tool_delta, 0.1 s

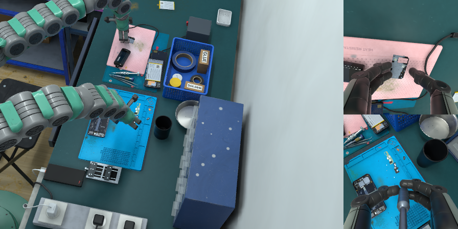R 15 1415 860, 26 91 34, 79 0 -62, 0, tips 0 -10 130, 12 6 131, -12 9 131. L -24 1499 1370, 16 98 14, 7 -15 99, 35, tips 0 26 146, 12 -27 147, -12 -25 147. Camera 1531, 11 84 53, 99 -13 0

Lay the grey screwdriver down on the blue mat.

R500500500500500500499t500502498i500498499m500496498 L501499472500500500499t500501500i500501500m500500500
